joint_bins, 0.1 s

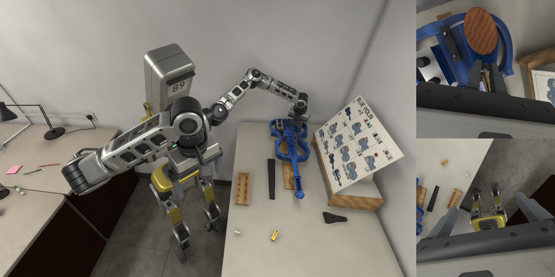R joints 130 18 -87 74 -55 114 -116, 397 -73 495, 0 0 -100, 0 -100 0, 110. L joints 51 112 -85 76 97 -58 72, 148 744 123, -8 25 -97, 96 27 -1, 17. Torso joints 483. Base. Camera 704 -205 931, -65 37 -66, 56 83 -9

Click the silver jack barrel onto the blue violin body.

128 128 128 128 128 128 128 255 129 129 126 128 130 129 129 0 128 128 128 128
